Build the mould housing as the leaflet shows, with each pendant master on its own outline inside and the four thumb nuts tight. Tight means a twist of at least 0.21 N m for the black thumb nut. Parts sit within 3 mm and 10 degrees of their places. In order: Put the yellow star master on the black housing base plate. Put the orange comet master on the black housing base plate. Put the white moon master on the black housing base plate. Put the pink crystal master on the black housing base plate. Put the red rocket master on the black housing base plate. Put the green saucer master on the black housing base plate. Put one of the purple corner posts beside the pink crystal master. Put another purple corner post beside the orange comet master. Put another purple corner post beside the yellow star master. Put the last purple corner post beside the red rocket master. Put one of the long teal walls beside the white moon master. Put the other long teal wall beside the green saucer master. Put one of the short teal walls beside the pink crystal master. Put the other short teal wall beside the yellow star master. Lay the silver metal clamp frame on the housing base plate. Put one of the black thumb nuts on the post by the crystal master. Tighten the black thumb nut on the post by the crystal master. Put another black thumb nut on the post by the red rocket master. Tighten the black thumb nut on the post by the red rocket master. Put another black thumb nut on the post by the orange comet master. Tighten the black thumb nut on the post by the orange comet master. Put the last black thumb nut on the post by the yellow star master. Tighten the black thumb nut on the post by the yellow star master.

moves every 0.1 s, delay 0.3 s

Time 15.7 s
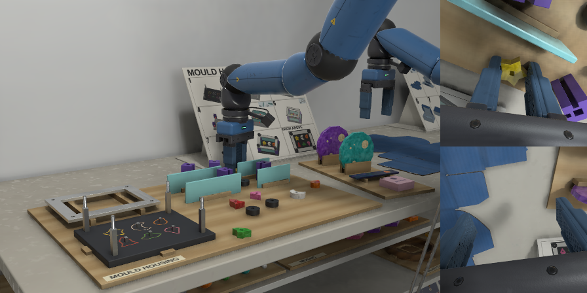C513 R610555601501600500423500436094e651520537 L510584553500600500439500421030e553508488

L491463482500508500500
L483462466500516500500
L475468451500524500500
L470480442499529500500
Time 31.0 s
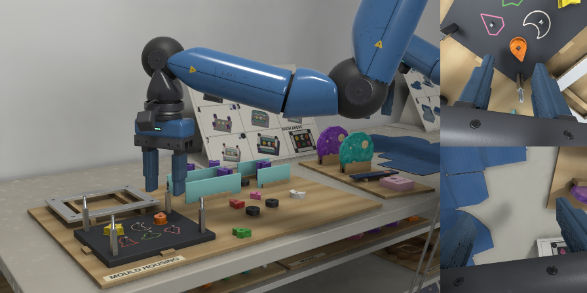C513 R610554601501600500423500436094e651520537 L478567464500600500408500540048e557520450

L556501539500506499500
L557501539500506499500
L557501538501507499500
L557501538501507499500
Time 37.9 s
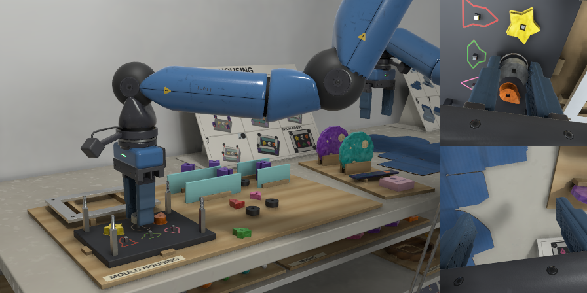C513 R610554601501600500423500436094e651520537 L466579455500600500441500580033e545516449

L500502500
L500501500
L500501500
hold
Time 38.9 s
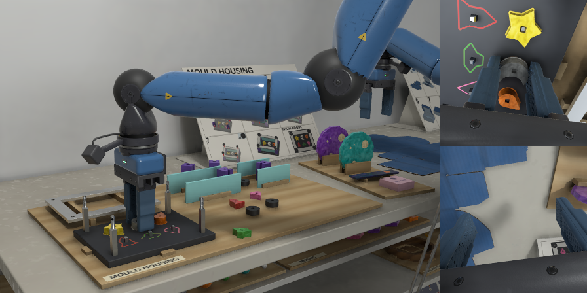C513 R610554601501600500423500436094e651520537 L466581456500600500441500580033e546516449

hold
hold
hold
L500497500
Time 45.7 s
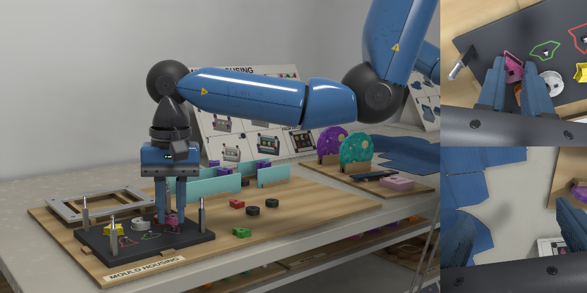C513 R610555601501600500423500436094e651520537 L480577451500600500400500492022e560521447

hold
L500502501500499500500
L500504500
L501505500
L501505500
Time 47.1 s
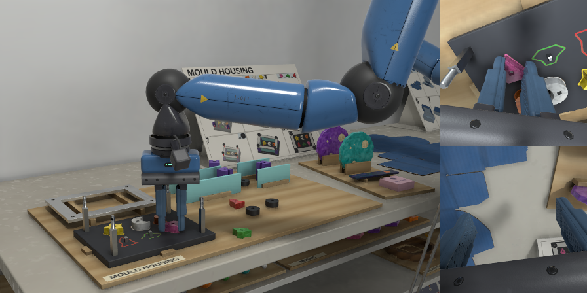C513 R610554601501600500423500436094e651520537 L480581452500600500400500490022e560521447

hold
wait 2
L500497500
L500491500
L501482501500499500511
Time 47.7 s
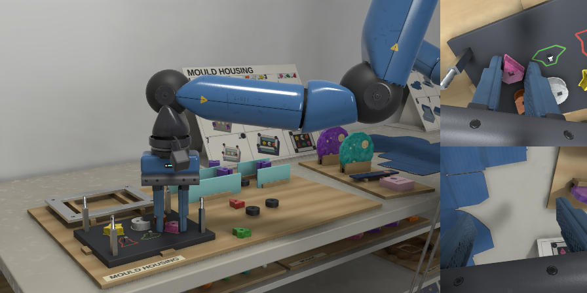C513 R610555601501600500423500436094e651520537 L480581452500600500400500490029e560521447

L501473502
L507474509500495500500
L515483520500488500500
L525493532500482500500
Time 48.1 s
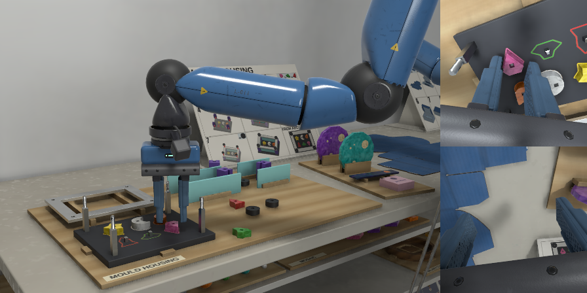C513 R610554601501600500423500436094e651520537 L480575452500600500401500489029e560521447

L533498542500476500500
L539500548500473500500
L540501550501472499500
L537501547501473499500
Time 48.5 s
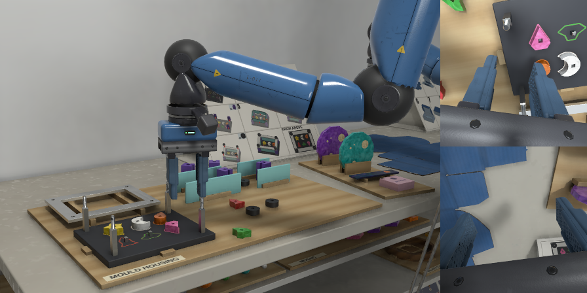C513 R610554601501600500423500436094e651520537 L488569463500600500405500469040e565522448

L531500540501476500500
L522502529501483500500
L512505516501491499500
L505505507501496499500
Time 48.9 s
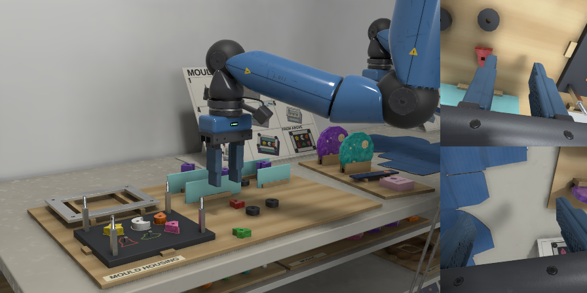C513 R610554601501600500423500436094e651520537 L505569484500600500426500433040e575523449

hold
L500501500500500500500
L500500500
hold
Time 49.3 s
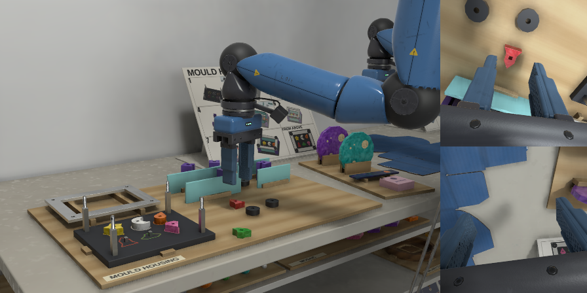C513 R610554601501600500423500436094e651520537 L509571490500600500435500424040e577524449

L500500500500498500500
L500501500500493500500
L500505500500492500500
L500513500500495500500
L500521501
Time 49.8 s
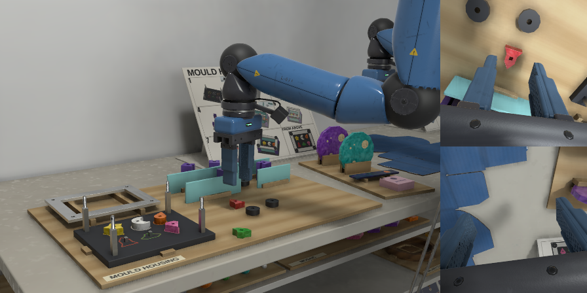C513 R610554601501600500423500436094e651520537 L509571490500600500437500422040e577524449

L500526500
L500523500
L500515500
L500506500
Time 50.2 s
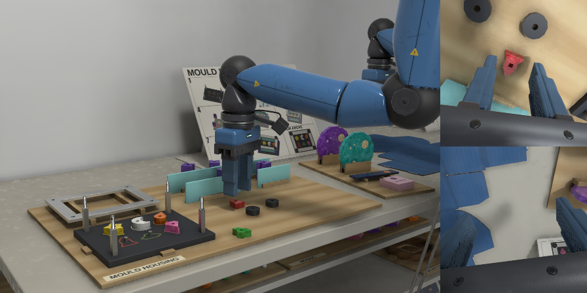C513 R610554601501600500423500436094e651520537 L509578490500600500442500418040e577524448

hold
L500500500
L500500500500500500460
hold
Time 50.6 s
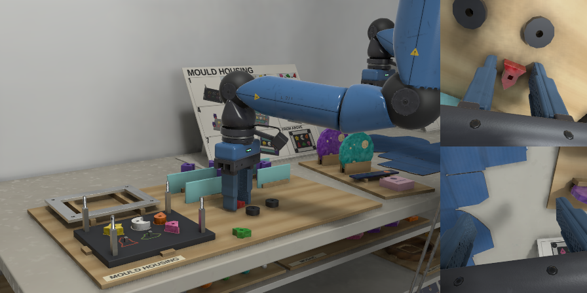C513 R610554601501600500423500436094e651520537 L509584490500600500442500418040e577524448

hold
hold
hold
hold
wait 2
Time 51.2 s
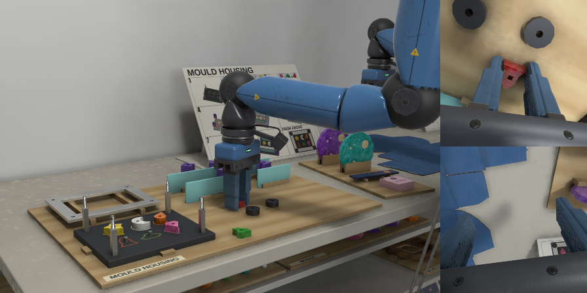C513 R610554601501600500423500436094e651520537 L509584490500600500442500418025e577524448

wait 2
L500494500
L499487499
L495481493
L488479486
L477486474500501500500
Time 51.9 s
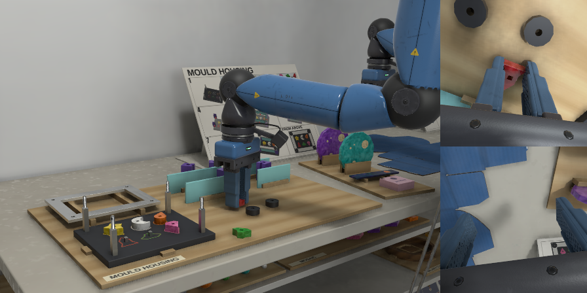C513 R610554601501600500423500436094e651520537 L509582490500600500442500418024e577524448

L468494463500502500500
L462499456500503500500
L459500453499503500500
L458501451499503500500
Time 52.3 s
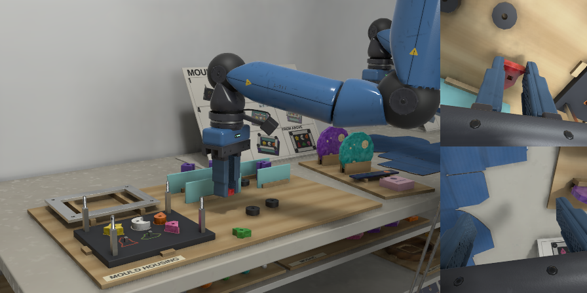C513 R610555601501600500423500436094e651520537 L502575482500600501441501419024e575523449

L458501451499503501500
L458500452499503501500
L459500453499503500500
L464500458500503500500
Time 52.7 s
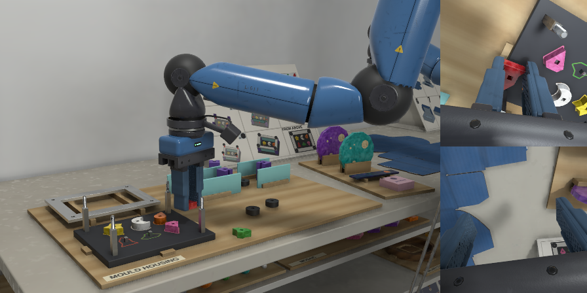C513 R610554601501600500423500436094e651520537 L484575461501600501438501422024e565522449

L470501465500502501500
L481503478
L492505490
L498504497
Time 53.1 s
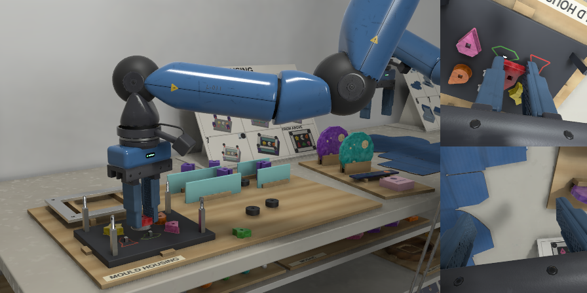C513 R610554601501600500423500436094e651520537 L467575442501600501434501425024e549518445

hold
hold
hold
hold
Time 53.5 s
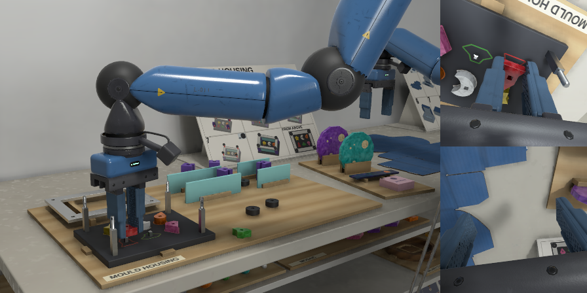C513 R610554601501600500423500436094e651520537 L464577437500600500434500425024e544515443

L500500500500501500500
L500501500
L500503500
L500504500
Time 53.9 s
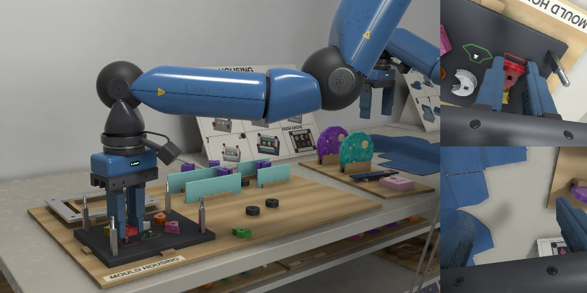C513 R610554601501600500423500436094e651520537 L464577437500600500434500425024e544515443

L500505499
L500505499
L500504500
L500503500
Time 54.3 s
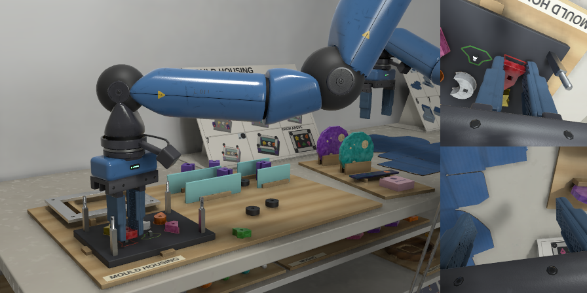C513 R610554601501600500423500436094e651520537 L464579437500600500434500425024e544515443

L500502500
L500501500
hold
L500500500
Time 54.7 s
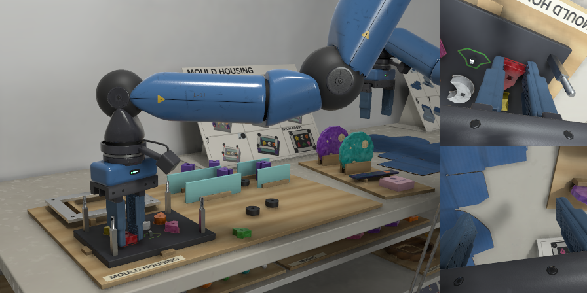C513 R610554601501600500423500436094e651520537 L464581437500600500434500425024e543515443

hold
hold
L501500500500500500515
L501500500500500500507
hold
L500500500
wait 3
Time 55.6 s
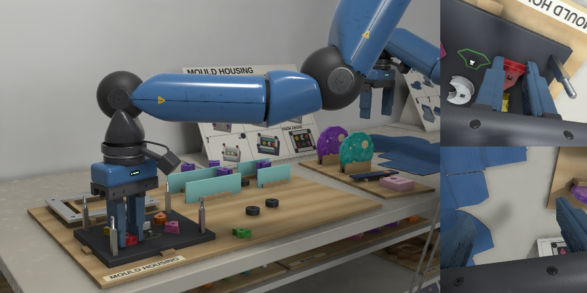C513 R610554601501600500423500436094e651520537 L464581437500600500434500425029e544515443

hold
L500497500
L500492500
L500483500
L501471500
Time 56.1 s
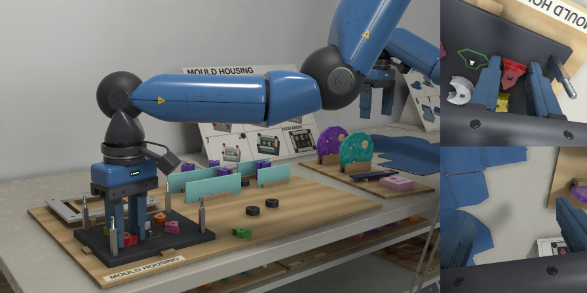C513 R610554601501600500423500436094e651520537 L464581437500600500434500425031e543515443

L503465501500500500505
L506467502500498500500
L517477506500494499500
L533489510500488499500
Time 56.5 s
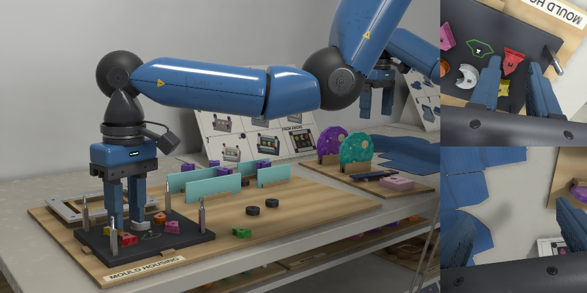C513 R610554601501600500423500436094e651520537 L464571437500600500434500425031e544516443

L546496514500483500497
L555499517500480500500
L559500519500479499500
L560502519500478499500
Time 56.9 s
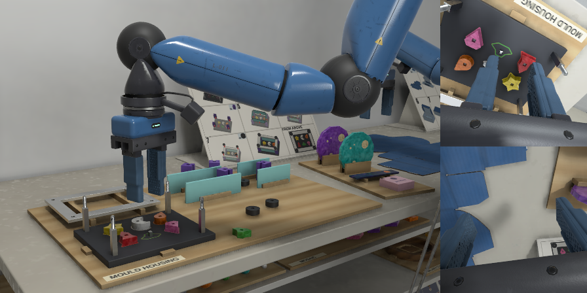C513 R610555601501600500423500436094e651520537 L474563441500600500444500417036e550518444

L554508517500480499500
L544517514501484499500
L530520509501489500500
L515516505500494500500
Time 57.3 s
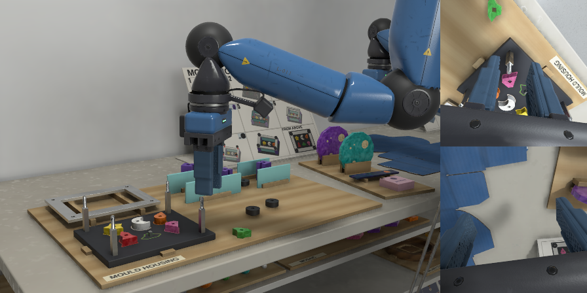C513 R610554601501600500423500436094e651520537 L499563449499600500472499404033e574523446

L505509502
L501504500
hold
hold
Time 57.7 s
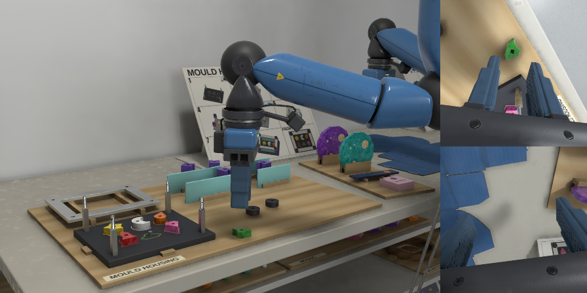C513 R610554601501600500423500436094e651520537 L510570452499600500486500401033e589523445

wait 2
L500500500500505500500
L500502500500509500500
L500510500500507500500
L501518500500504500500
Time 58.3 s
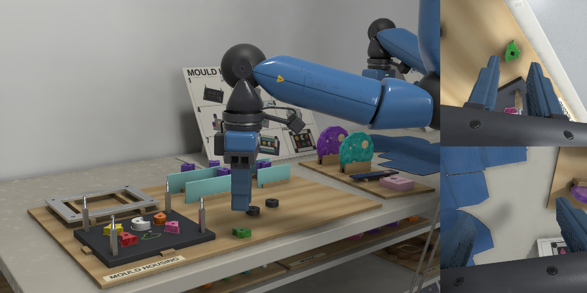C513 R610554601501600500423500436094e651520537 L510571452500600500486500401033e589523445

L501524500
L501526500
L500519500
L500510500
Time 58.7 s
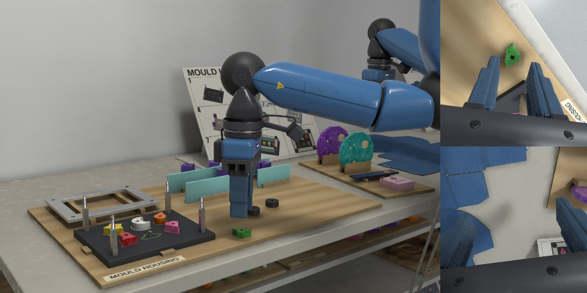C513 R610554601501600500423500436094e651520537 L510575452500600500476500403033e590523445

L500504500
hold
hold
L500499500500500500467
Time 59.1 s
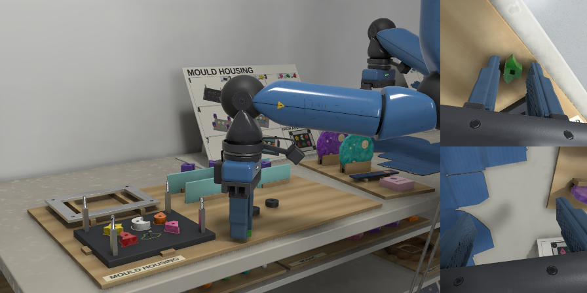C513 R610554601501600500423500436094e651520537 L510583452500600500476500403033e590523445

hold
L499500500
hold
hold
hold
